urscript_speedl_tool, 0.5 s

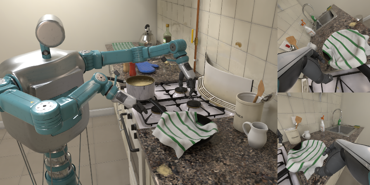R -7 529 990, 55 73 41, 60 0 -80, 30, tips 15 15 124, 15 78 125, 6 44 74. L 217 517 1152, -5 100 8, -57 -9 82, 31, tips 15 -15 125, 15 -78 125, 7 -44 74. Camera 1592, -1 41 91, 100 3 0

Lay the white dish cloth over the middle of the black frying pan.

speedl(in_tool([-0.037, 0.024, -0.217, 0.03, -0.20, -0.04]), a=5) # right
rq_move(174) # right
set_thumb([0.000, 0.000, 0.000]) # right
set_index([0.000, 0.000, 0.000]) # right
set_middle([0.000, 0.000, 0.000]) # right
speedl(in_tool([0.026, 0.072, -0.151, 0.28, -0.01, -0.11]), a=5) # left
rq_move(173) # left
set_thumb([0.000, 0.000, 0.000]) # left
set_index([0.000, 0.000, 0.000]) # left
set_middle([0.000, 0.000, 0.000]) # left
